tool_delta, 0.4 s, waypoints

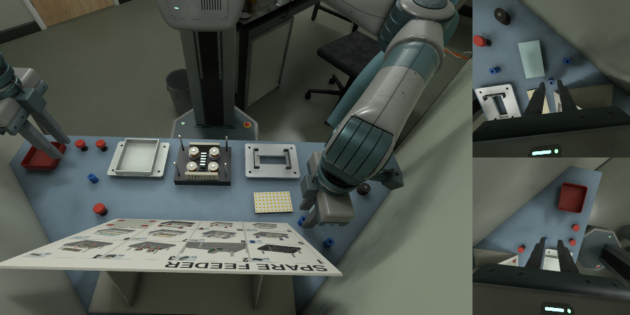R -402 450 329, 0 100 0, 0 0 100, 32. L 175 523 196, 0 100 0, -1 0 -100, 32. Base. Camera 578, 2 83 56, 100 -2 0

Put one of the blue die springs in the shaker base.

R500500500 L500500531 B500500500
